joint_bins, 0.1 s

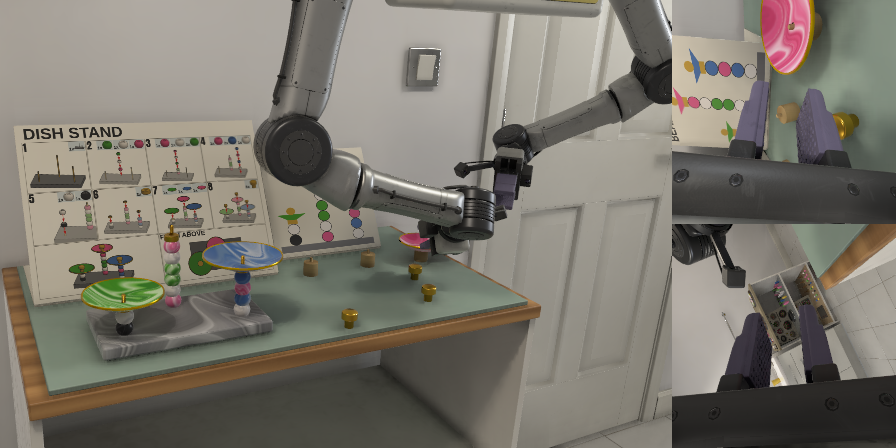R joints 3 52 -60 106 100 -71 -22, 127 -189 970, -64 63 -44, 31 -31 -90, 26. L joints -1 18 -100 94 -66 -83 12, 113 -8 912, 85 -17 -49, -48 9 -87, 26. Torso joints 774. Base. Camera -898 745 1304, 84 -46 -29, -46 -88 5

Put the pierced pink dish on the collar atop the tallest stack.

128 128 128 128 128 128 128 69 128 124 129 121 128 130 130 70 128 128 128 128
